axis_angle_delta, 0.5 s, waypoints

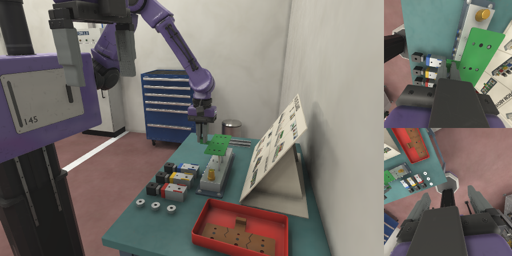R 478 -105 424, 0 0 -100, 0 -100 0, 94. L 433 344 130, 0 0 -100, 98 18 0, 11. Base. Camera 773 -366 468, -44 82 -35, 88 47 -2

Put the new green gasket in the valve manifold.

right position: 0.0 0.0 0.0
left position: -0.1 -0.1 -2.4; rotation: -0.01 -0.97 -0.25 0.1; gripper: 0.0
base: 0.0 0.0 0.0
